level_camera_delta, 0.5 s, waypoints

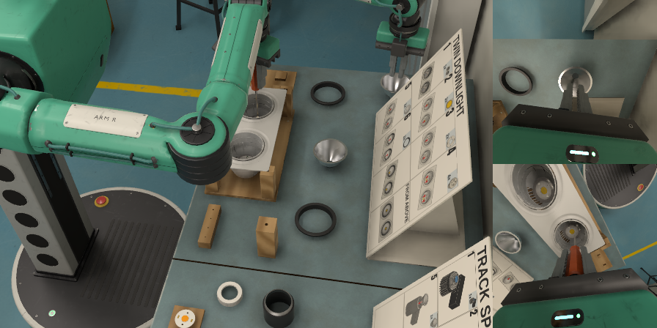R -39 918 1085, 0 100 1, -83 -1 56, 25. L 300 987 1173, 0 100 0, 93 0 -36, 9. Base. Camera 1868, -5 74 67, 100 6 0

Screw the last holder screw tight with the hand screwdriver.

R500505500500500500475 L500500500500500500501 B500500500
